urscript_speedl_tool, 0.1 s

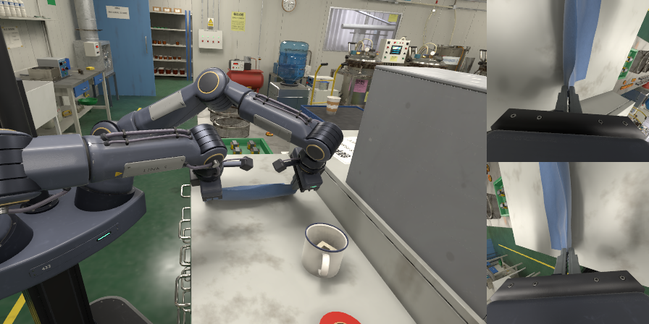R -61 394 627, 0 82 57, 21 56 -80, 3. L 177 396 691, -6 83 56, -21 -56 80, 3. Camera 456, 3 43 90, 100 -6 0

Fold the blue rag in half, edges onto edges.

speedl(in_tool([0.000, 0.090, 0.016, 0.36, -0.02, 0.08]), a=5) # right
rq_move(245) # right
speedl(in_tool([0.002, -0.079, 0.010, -0.30, -0.05, 0.03]), a=5) # left
rq_move(254) # left
